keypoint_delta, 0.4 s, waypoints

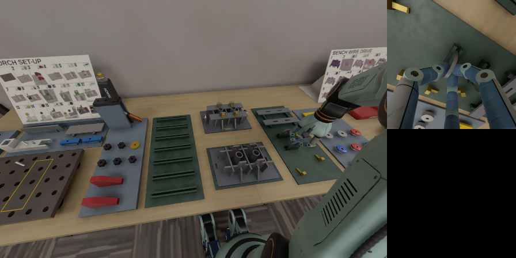R 467 479 330, 0 100 0, -12 0 99, 2, tips 0 -13 147, 7 5 145, -5 5 146. Base. Camera 536, 0 77 64, 100 0 0

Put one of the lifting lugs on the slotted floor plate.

R500498500504500468496500531t500529480i468480470m530480470 B501501500
